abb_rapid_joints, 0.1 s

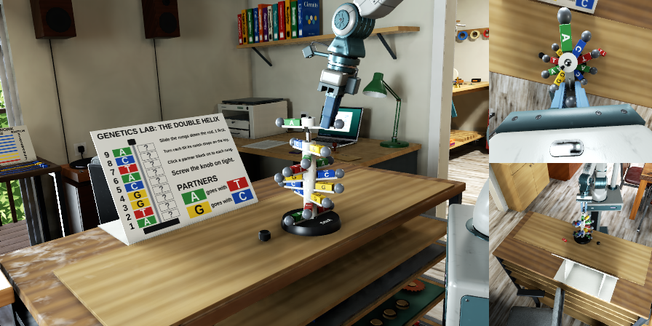R joints 0 -1 -25 125 7 42 -23, 430 -153 266, 26 -3 -96, -11 -99 0, 17. Torso joints 583. Camera 182 803 401, 43 -88 -22, -90 -43 -6
MoveAbsJ [0.3,-1.1,-24.6,124.7,6.8,41.9,-23.3], vmax, fine, tool0;
g_MoveTo 16.9;
Set_torso [583.4];

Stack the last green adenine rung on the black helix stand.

MoveAbsJ [0.5,-0.1,-24.8,125.9,7.8,39.8,-24.5], vmax, fine, tool0;
g_MoveTo 0.3;
